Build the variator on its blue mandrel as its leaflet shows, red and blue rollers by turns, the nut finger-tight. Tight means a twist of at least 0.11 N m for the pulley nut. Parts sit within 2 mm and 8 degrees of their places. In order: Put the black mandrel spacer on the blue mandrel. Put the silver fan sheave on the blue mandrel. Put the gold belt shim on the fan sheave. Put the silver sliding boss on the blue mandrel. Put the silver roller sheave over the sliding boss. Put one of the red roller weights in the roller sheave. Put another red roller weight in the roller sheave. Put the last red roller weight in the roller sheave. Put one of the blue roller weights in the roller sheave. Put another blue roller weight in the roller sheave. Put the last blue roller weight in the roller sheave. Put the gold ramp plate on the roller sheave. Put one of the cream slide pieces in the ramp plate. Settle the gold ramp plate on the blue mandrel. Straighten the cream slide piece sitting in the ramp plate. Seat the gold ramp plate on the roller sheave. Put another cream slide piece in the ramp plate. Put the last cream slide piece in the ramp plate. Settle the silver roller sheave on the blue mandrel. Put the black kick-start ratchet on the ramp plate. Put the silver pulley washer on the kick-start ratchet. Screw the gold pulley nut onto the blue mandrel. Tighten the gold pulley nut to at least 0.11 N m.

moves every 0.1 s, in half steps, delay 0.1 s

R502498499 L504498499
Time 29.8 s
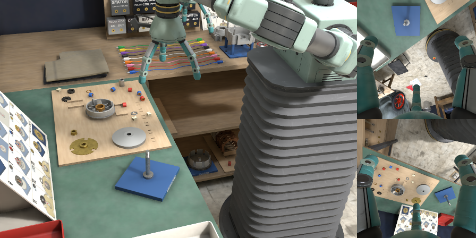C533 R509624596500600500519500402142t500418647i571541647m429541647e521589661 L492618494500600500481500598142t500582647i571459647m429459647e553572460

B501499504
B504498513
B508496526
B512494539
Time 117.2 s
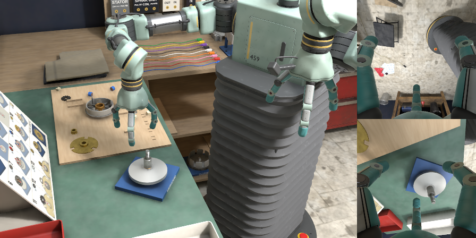C533 R464674512500600499587500451116t500433647i557533647m443533647e451620585 L569617446500600500427500568142t500582647i571459647m429459647e637576439

R420506650502484499500
R420512650502484499500
R420522650500484500500
R418530650500484500500
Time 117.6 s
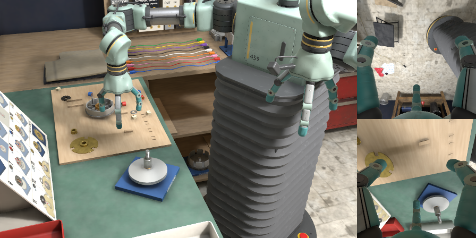C533 R450676537500600500591500459119t500432647i559534646m442534647e451618611 L569617446500600500427500568142t500582647i571459647m429459647e637576439

R418538650500484500500
R419540648501484502500
R426536640501486502500
R434530625502488501500
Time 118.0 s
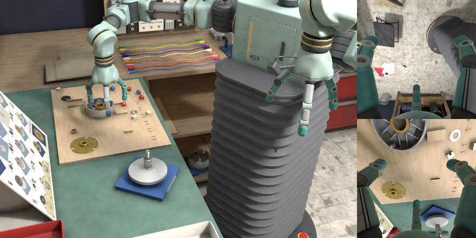C533 R436682562501600499595499468119t500432647i559534646m442534647e458618631 L569617446500600500427500568142t500582647i571459647m429459647e637576439

R451520594502490501500
R467512563
R484504533
hold
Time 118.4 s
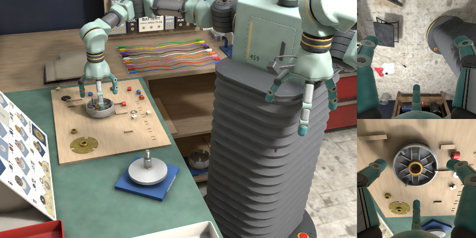C533 R427686577500600500596500473119t500432647i559534646m442534647e461617639 L569617446500600500427500568142t500582647i571459647m429459647e637576439

hold
R502496501500500500500
hold
hold
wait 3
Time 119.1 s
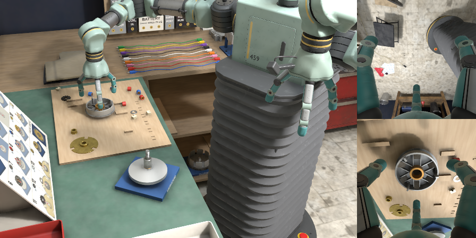C533 R427686578500600500596500474119t500432647i559534646m442534647e461617639 L569617446500600500427500568142t500582647i571459647m429459647e637576438

R503496497
hold
hold
R504496499
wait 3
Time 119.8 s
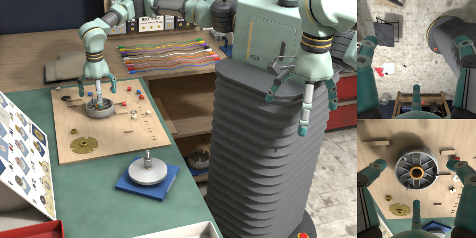C533 R427686578500600500596500474119t500432647i559534646m442534647e461617639 L569617446500600500427500568142t500582647i571459647m429459647e637576439

R502502499
R504508499
R504522499
R504532501498500501500
R504540501
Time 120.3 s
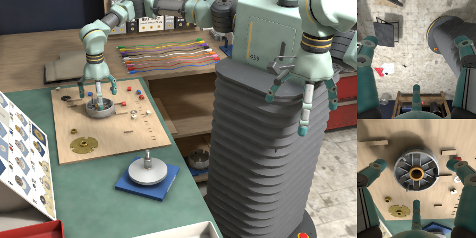C533 R427689577500600500596500474119t500432647i559534646m442534647e461618638 L569617446500600500427500568142t500582647i571459647m429459647e637576439

R502542501
R502532499
R502522499
hold
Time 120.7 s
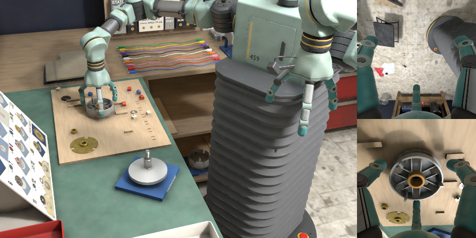C533 R427696577500600499596500474119t500432647i559534646m442534647e461620638 L569617446500600500427500568142t500582647i571459647m429459647e637576439

hold
hold
Rt500507500i496498500m503498500
Rt500508500i495497500m504497500
Rm504497500
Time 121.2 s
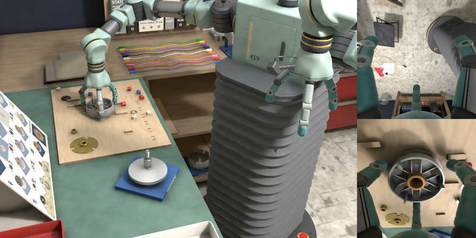C533 R428696577500600499596500474113t500437647i556533646m444533647e461620638 L569617446500600500427500568142t500582647i571459647m429459647e637576439

Rt500502500i495497500m504497500
Ri495497500m505497500
Ri495497500
Rt500501499i495497500m505498500
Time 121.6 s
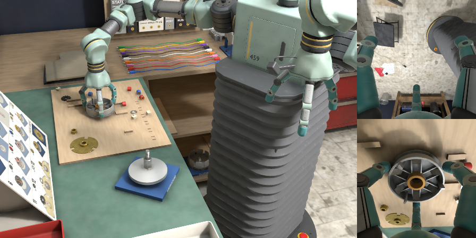C533 R427696577500600499596500474103t500439647i551529646m449529647e461620638 L569617446500600500427500568142t500582647i571459647m429459647e637576439

Rt500503499i495497500m505498500
Rt500504500i499499500m505498500
Rt500504500m500500501
Ri494496500m506496500
Rt500513500i480489499m519489499
Rt500523498i468482494m532482494
Rt500526497i465480492m535480492
Rt500526497m534481492
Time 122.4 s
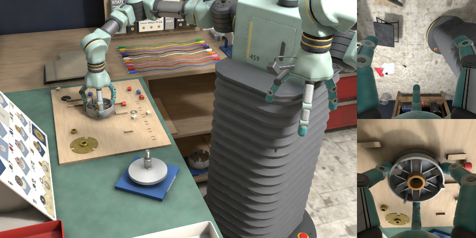C533 R428696577500600499596500474095t500444647i547527646m452527647e461620638 L569617446500600500427500568142t500582647i571459647m429459647e637576439

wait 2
R502492501
R502486501
R502472501
R502462499
R502462499
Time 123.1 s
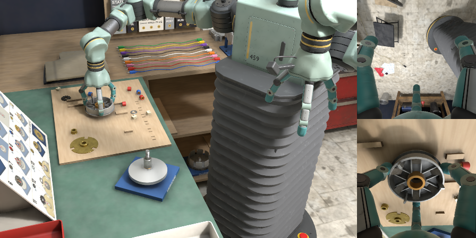C533 R427694578500600499596500474095t500444647i547527647m452527647e461619638 L569617446500600500427500568142t500582647i571459647m429459647e637576439

R502468499
R502478499
hold
hold
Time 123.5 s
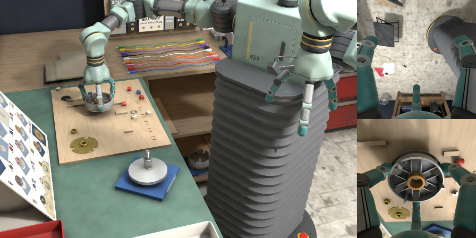C533 R427690577500600499596500474095t500444647i547527647m452527647e461618639 L569617446500600500427500568142t500582647i571459647m429459647e637576439

hold
R508480492
R517464479500504500500i466481492m534482492
R532432448500510500500
R547408419500514500500
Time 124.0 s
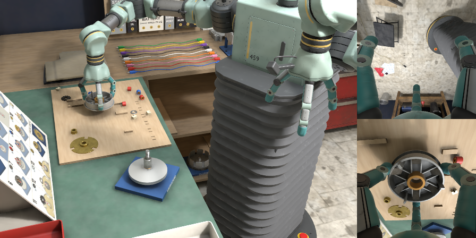C533 R429687576500600499596500472095t500444647i547527647m452527647e461618637 L569617446500600500427500568142t500582647i571459647m429459647e637576439

R562394390501518502500
R572398375500522500500
R578424365500524500500e459488385
R579454363500526500500e463490375
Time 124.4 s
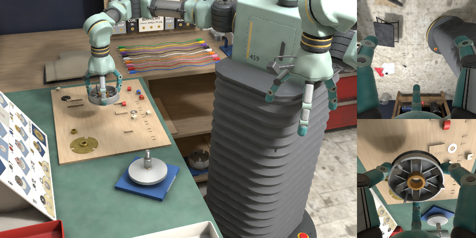C533 R438671557500600499592500462095t500444647i547527647m452527647e455616624 L569617446500600500427500568142t500582647i571459647m429459647e637576439

R581478362500526500500e470502363
R581488362500526500500e477508359
R581492362499524498500
R581496362499524498500
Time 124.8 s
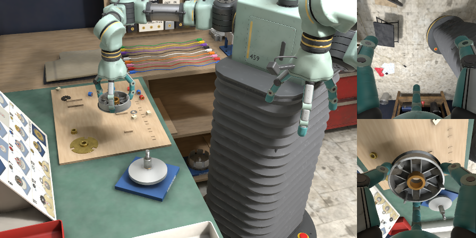C533 R451668534500600500586500448095t500444647i547527647m452528647e450616601 L569617446500600500427500568142t500582647i571459647m429459647e637576438

R579494363500524500500
R579494363500526500500
R579496363498526501500
R580496365498524501500
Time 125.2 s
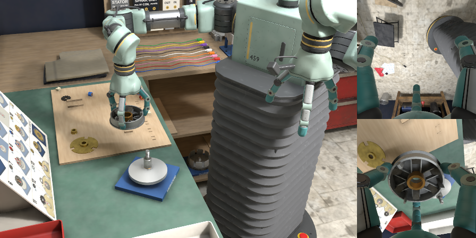C533 R464667510500600501577500436095t500444647i547527647m452528647e452618576 L569617445500600500427500568142t500582647i571459647m429459647e637576439

R574496375498522501500i465482492m535482492
R566496389498520501500
R549498419500516500500
R532502448
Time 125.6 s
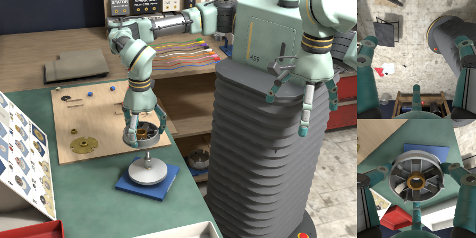C533 R476668489500600500568500427095t500444647i547527647m452528647e459619555 L569617445500600500427500568142t500582647i571459647m429459647e637576439

hold
R506498492498502501500
hold
R501496502
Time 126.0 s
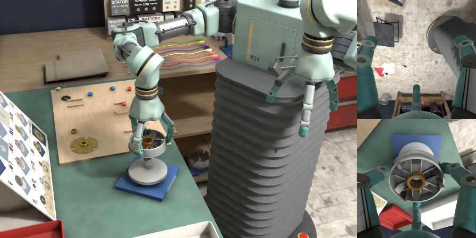C533 R479668484500600501566501425095t500444647i547527647m452528647e461619551 L569617445500600500427500568142t500582647i571459647m429459647e637576439

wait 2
Ri465483492
hold
R500496506
hold
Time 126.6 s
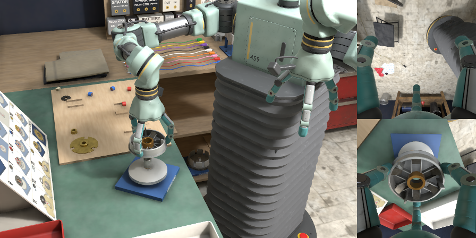C533 R479668484500600500566500425095t500444647i547527647m452528647e461619551 L569617445500600500427500568142t500582647i571459647m429459647e637576439

hold
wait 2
R499496504
R499498504
R499502504
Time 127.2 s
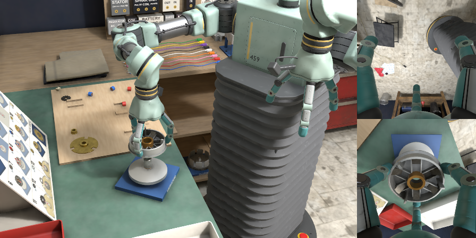C533 R479669485500600500566500425095t500444647i547527646m452528647e461619552 L569617445500600500427500568142t500582647i571459647m429459647e637576439

R499506502
R499508502
R501508502
R501508502i464484492m534481492
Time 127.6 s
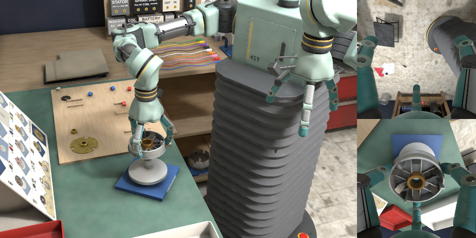C533 R479671485500600500566500425095t500444647i547527646m452528647e461621552 L569617445500600500427500568142t500582647i571459647m429459647e637576439

R501508504
R501508504
R501508504
R501508502
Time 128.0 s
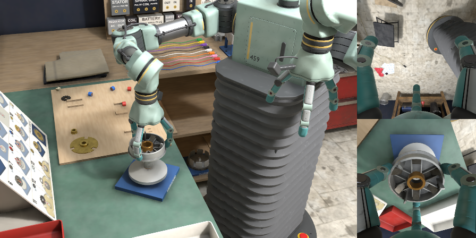C533 R479673485500600500566500425095t500444647i547528647m452528647e461622552 L569617445500600500427500568142t500582647i571459647m429459647e637576439

R501508502
R501508502
R501508504
R501508504
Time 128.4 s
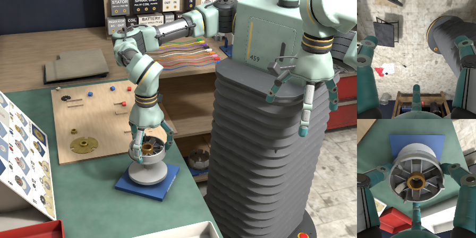C533 R479675485500600500566500425095t500444647i547528647m452528647e461624552 L569617445500600500427500568142t500582647i571459647m429459647e637576439

R501508504
R501508502i465483492m535483492
R501510502
R501510502
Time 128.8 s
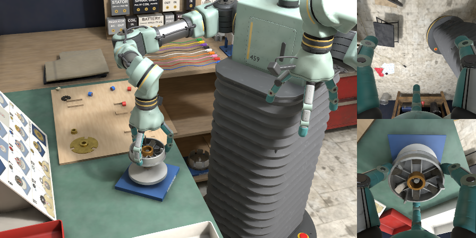C533 R479677485500600500566500425095t500444647i547528646m452528647e461625552 L569617445500600500427500568142t500582647i571459647m429459647e637576439

R501508504
R501504504
hold
R501498502
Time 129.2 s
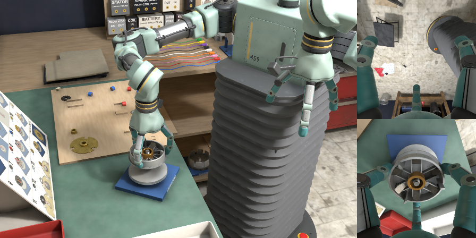C533 R479679485500600500566500425095t500444647i547528646m452528647e461626553 L569617445500600500427500568142t500582647i571459647m429459647e637576439

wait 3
R501500502
R501508502
R501520502
R501530504
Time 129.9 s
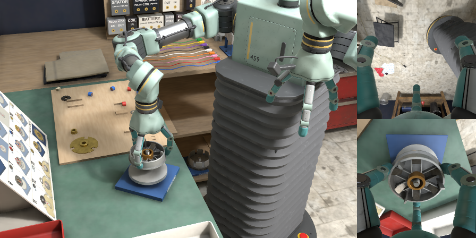C533 R479680485500600500566500425095t500444647i547528646m452528647e462627553 L569617445500600500427500568142t500582647i571459647m429459647e637576439

R501528504
R501520502498502499500
R501508502
hold
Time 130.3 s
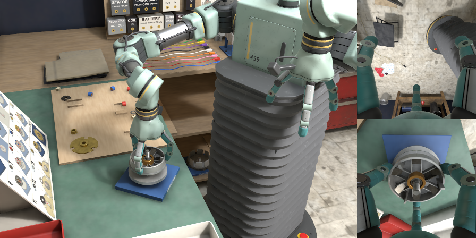C533 R479685485500600500565500424095t500444647i547528646m452528647e462631553 L569617445500600500427500568142t500582647i571459647m429459647e637576439

R501496502500500500500
hold
hold
hold
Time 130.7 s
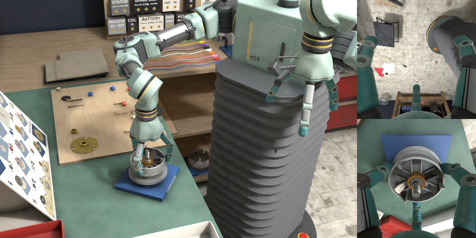C533 R479686485500600500565500424095t500444647i547528646m452528647e462631553 L569617445500600500427500568142t500582647i571459647m429459647e637576439

R501498502t500519498i469485496m532484494
Rt500510502i480491501m517492501
Rt500493504i499500504m501500504
Rt500481502i517510502m483509502
